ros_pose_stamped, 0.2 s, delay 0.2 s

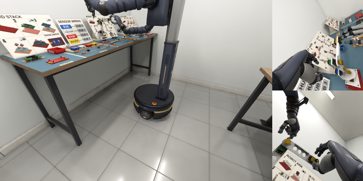R 612 -8 1080, 100 -8 1, 0 9 100, 26, tips 15 27 124, 24 69 125, 6 67 125, -10 41 66, -21 39 59. L 703 158 1115, 16 -21 -96, -55 79 -26, 20, tips 15 -23 124, 15 -71 125, 6 -43 74, -10 -40 66, -22 -40 60. Base. Camera -370 1203 1127, 39 -73 -55, -88 -48 2
right_pose: {position: {x: 0.6119, y: -0.0084, z: 1.0800}, orientation: {x: 0.495, y: 0.499, z: 0.458, w: 0.544}}
right_gripper: {position: 0.0265}
right_thumb: {thumb_x: 0.0152, thumb_y: 0.0266, thumb_z: 0.1240}
right_index: {index_x: 0.0237, index_y: 0.0688, index_z: 0.1249}
right_middle: {middle_x: 0.0063, middle_y: 0.0674, middle_z: 0.1251}
right_ring: {ring_x: -0.0097, ring_y: 0.0406, ring_z: 0.0658}
right_little: {little_x: -0.0211, little_y: 0.0386, little_z: 0.0593}
left_pose: {position: {x: 0.7029, y: 0.1581, z: 1.1151}, orientation: {x: -0.298, y: 0.945, z: -0.126, w: 0.043}}
left_gripper: {position: 0.0196}
left_thumb: {thumb_x: 0.0148, thumb_y: -0.0226, thumb_z: 0.1242}
left_index: {index_x: 0.0152, index_y: -0.0712, index_z: 0.1253}
left_middle: {middle_x: 0.0063, middle_y: -0.0433, middle_z: 0.0737}
left_ring: {ring_x: -0.0098, ring_y: -0.0404, ring_z: 0.0660}
left_little: {little_x: -0.0217, little_y: -0.0395, little_z: 0.0597}
base: {forward: 0.0000, left: 0.0000, turn_left: 0.000}

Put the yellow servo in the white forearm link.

right_pose: {position: {x: 0.6123, y: -0.0067, z: 1.0793}, orientation: {x: 0.507, y: 0.489, z: 0.449, w: 0.549}}
right_gripper: {position: 0.0163}
right_thumb: {thumb_x: 0.0153, thumb_y: 0.0309, thumb_z: 0.1240}
right_index: {index_x: 0.0238, index_y: 0.0627, index_z: 0.1249}
right_middle: {middle_x: 0.0062, middle_y: 0.0595, middle_z: 0.1251}
right_ring: {ring_x: -0.0097, ring_y: 0.0406, ring_z: 0.0662}
right_little: {little_x: -0.0208, little_y: 0.0386, little_z: 0.0594}
left_pose: {position: {x: 0.7030, y: 0.1582, z: 1.1147}, orientation: {x: -0.298, y: 0.945, z: -0.126, w: 0.042}}
left_gripper: {position: 0.0193}
left_thumb: {thumb_x: 0.0151, thumb_y: -0.0231, thumb_z: 0.1241}
left_index: {index_x: 0.0151, index_y: -0.0709, index_z: 0.1252}
left_middle: {middle_x: 0.0064, middle_y: -0.0435, middle_z: 0.0731}
left_ring: {ring_x: -0.0098, ring_y: -0.0405, ring_z: 0.0658}
left_little: {little_x: -0.0215, little_y: -0.0395, little_z: 0.0597}
